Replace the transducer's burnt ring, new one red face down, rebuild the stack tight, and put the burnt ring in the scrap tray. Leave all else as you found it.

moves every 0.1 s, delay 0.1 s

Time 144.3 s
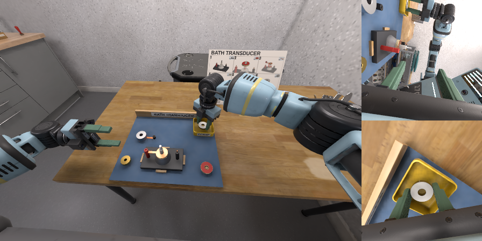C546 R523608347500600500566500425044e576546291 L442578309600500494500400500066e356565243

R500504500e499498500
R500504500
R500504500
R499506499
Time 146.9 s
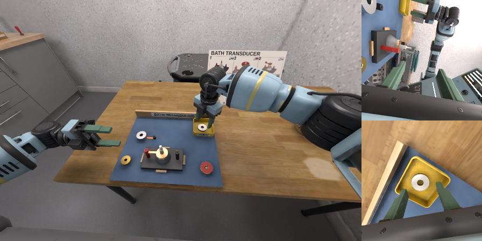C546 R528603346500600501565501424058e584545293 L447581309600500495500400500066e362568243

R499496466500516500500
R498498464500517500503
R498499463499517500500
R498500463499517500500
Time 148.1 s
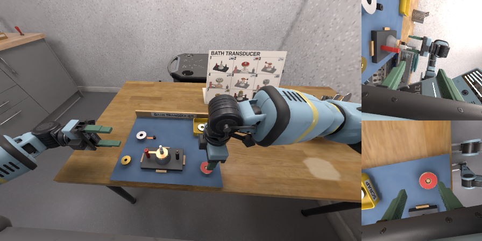C546 R526602300500600501498501400064e602544286 L448581309600500495500400500066e362568243

R500520493
R500516498
R500509500
hold
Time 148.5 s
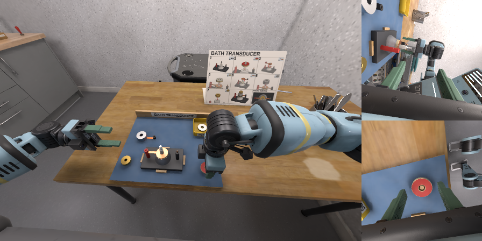C546 R526610297500600501494501400064e602548286 L448581309600500495500400500066e362568243

hold
R500503501500500500497
R500506501500500500493
R500508500
R500508500
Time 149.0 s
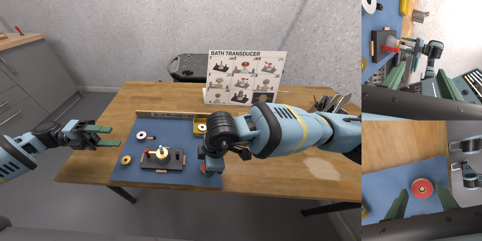C546 R526611297500600501494501400057e602550286 L448581309600500495500400500066e362568243

R500508500
R500506500
hold
R500501500500500500497
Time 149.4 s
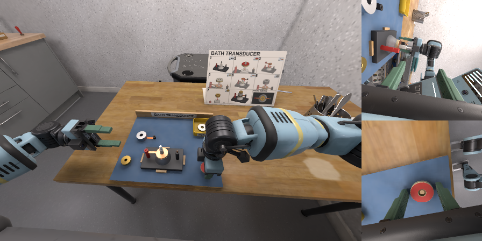C546 R526614297500600501494501400057e602551285 L448581309600500495500400500066e362568243

R500500500500500500497
hold
hold
hold
R500500500500500500494
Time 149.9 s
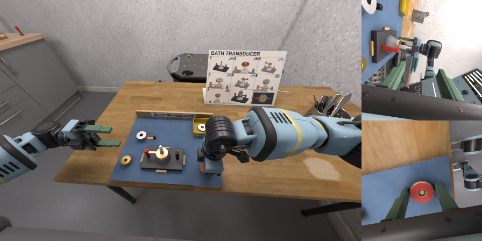C546 R526615297500600501494501400054e602552285 L448581309600500495500400500066e362568243

hold
R500500500500500500494
hold
R500500501500500500494
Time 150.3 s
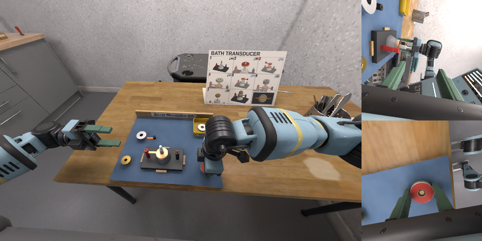C546 R526615297500600501494501400043e602552285 L448581309600500495500400500066e362568243

hold
R500500500500500500494
hold
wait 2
R500492500 L503498499
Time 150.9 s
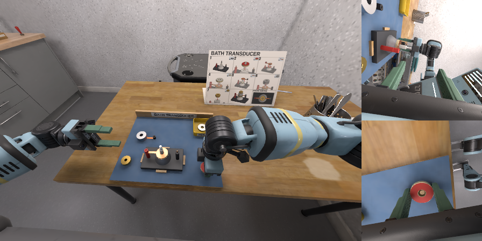C546 R526614297500600501494501400043e602552285 L448581309600500495500400500066e362568243

R500483500 L506495498e501503500
R499473500500500501500e502483501 L508493497e501506498
R498468500500500503500e505482499 L510492496e502507498
R495471500500500509500e512489494 L512490496e502508498
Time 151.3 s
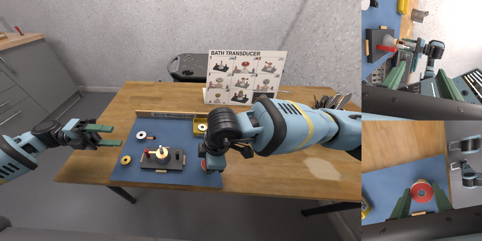C546 R526606297499600501494501400043e602547285 L450579308600500495500400500066e362569242

R493477501500500514500 L513489496e503508499
R492480501501500516500 L514489495e504509500
R490479501501500517500 L514489495e504509500
R489480500501500517500 L513490495e504511499
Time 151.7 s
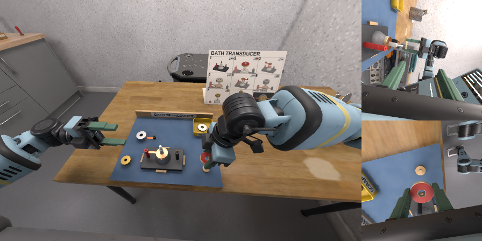C546 R523596298479598502494501400043e609545282 L456574306600500494500400500066e364572242

R489481501501500517500 L513489495e505511501
R489483501501500517500 L514490495e506512502
R489485501501500517500 L515491496e508513503
R489488501501500517500 L516492496e508513503
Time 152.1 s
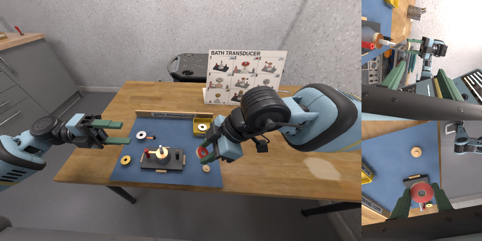C546 R518587298455589503494501400043e616547277 L462569304600500495500400500066e366577242

R489489501501500517500 L516493496
R489490500501500517500 L516496497
R489489500501500518500 L517497498
R489489501501500518500 L517498497
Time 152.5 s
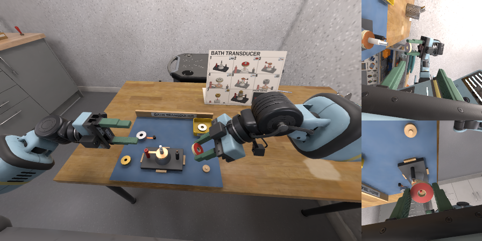C546 R513583298434575504494501400043e621553271 L469567303600500495500400500066e369581245

R489489501501500517500 L517499497
R489489501501500517500 L518500497
R489489501501500517500 L518499497
R490489501501500517500 L518499498
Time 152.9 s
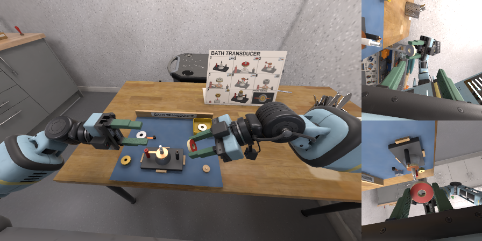C546 R508578299417555505494500400043e624560267 L477567302600500494500400500066e372583248

R489488500501500517500 L517500498
R489488500501500517500 L517499497
R490488500501500517500 L518499497
R491488500501500517500 L518499498
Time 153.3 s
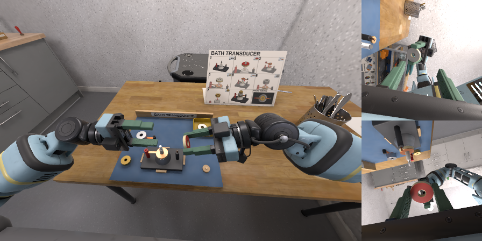C546 R503572299405529506494500400043e624570262 L486566300600500494500400499066e376586253

R491488500501500517500 L517499498
R492489501501500515500 L515500497
R493491500500500513500 L512500498
R494493500500500510500 L509500498
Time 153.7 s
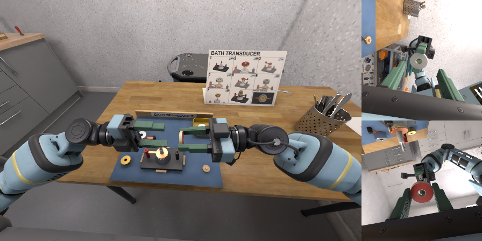C546 R500568299401509506494500400043e621578260 L492566299600500495500400500066e379587256

R496495500501500507500 L507500499e501498505
hold
R500499500500500501500 L501500500
hold
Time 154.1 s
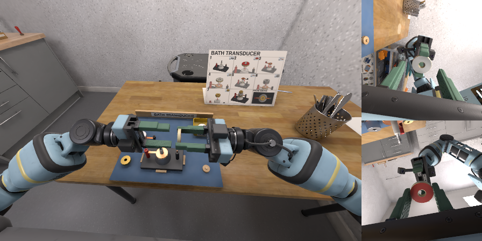C546 R499566299400501506494500400043e618584258 L494566299600500495500400500066e380586258

hold
L502500500
L505500500500500500494
L508500499
L509500499500500500497
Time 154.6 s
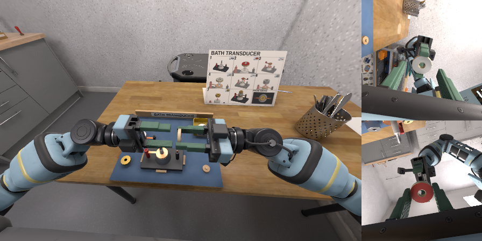C546 R499566299400501506494500400043e618585258 L496566299600500495500400500060e380587259

L509499498
L509499499
L507500499
L505500500
